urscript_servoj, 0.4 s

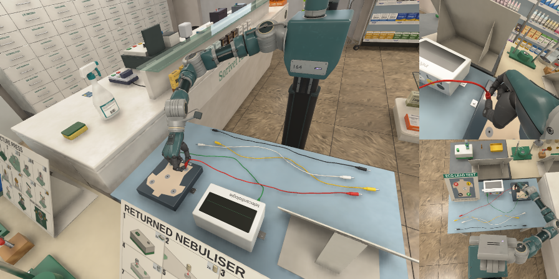R joints 57 62 -65 89 74 -41 27, 623 -271 112, 4 30 -95, 100 6 6, 1, tips 16 34 106, 18 56 108, 7 45 63, -10 43 56, -22 42 50. Torso joints 711. Base. Camera 965 116 669, -61 -45 -66, -51 85 -12
servoj([0.9887, 1.0859, -1.1299, 1.5544, 1.2888, -0.7209, 0.4642])
rq_move(252)
set_thumb([0.016, 0.034, 0.106])
set_index([0.018, 0.056, 0.108])
set_middle([0.007, 0.045, 0.063])
set_ring([-0.010, 0.043, 0.056])
set_little([-0.022, 0.042, 0.050])
set_torso([0.711])
set_base([0.000, 0.000, 0.0000])

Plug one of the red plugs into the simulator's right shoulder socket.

servoj([0.9371, 0.9544, -1.0139, 1.2035, 1.7355, -0.7114, 0.0984])
rq_move(255)
set_thumb([0.017, 0.042, 0.102])
set_index([0.020, 0.048, 0.103])
set_ring([-0.011, 0.043, 0.056])
set_little([-0.021, 0.041, 0.051])
